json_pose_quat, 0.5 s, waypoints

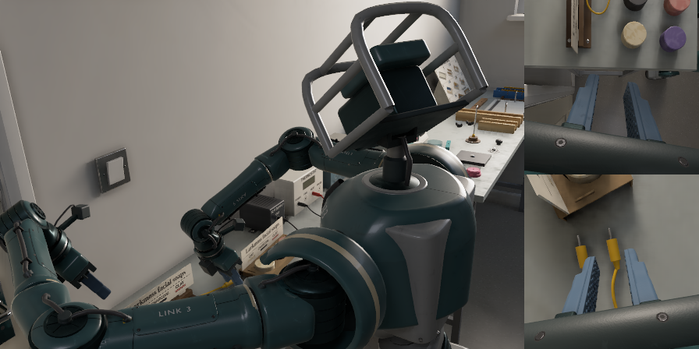R 464 -87 893, -7 -43 -90, -99 16 0, 28. L 501 261 1058, -9 -50 -86, -98 18 0, 28. Base. Camera -245 727 1604, 55 -75 -37, -81 -58 -4
{"right": {"position": [0.464, -0.087, 0.893], "rotation": [0.169, 0.632, -0.742, 0.143], "gripper": 0.028}, "left": {"position": [0.501, 0.261, 1.058], "rotation": [0.200, 0.619, -0.740, 0.168], "gripper": 0.028}, "base": [0.000, 0.000, 0.000]}

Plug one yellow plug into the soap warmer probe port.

{"right": {"position": [0.460, -0.102, 0.863], "rotation": [0.167, 0.633, -0.743, 0.138]}}
